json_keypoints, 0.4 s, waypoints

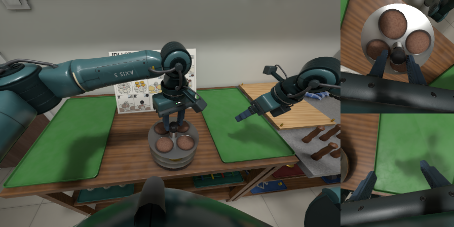R 421 -329 153, 38 14 -91, 35 -94 0, 90. L 395 -49 159, 0 0 -100, -36 93 0, 39. Base. Camera 111 -9 480, 72 -8 -69, -11 -99 0
{"right": {"points": [375.2, -346.2, 262.3, 402.0, -277.3, 152.8, 440.2, -380.8, 152.7]}, "left": {"points": [395.9, -49.4, 279.2, 384.7, -22.0, 159.3, 406.0, -76.5, 159.1]}, "base": [0.0, 0.0, 0.000]}

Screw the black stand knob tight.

{"left": {"points": [394.9, -49.7, 279.2, 367.9, -39.1, 159.2, 422.8, -59.7, 159.3]}, "base": [-0.2, -0.2, 0.000]}
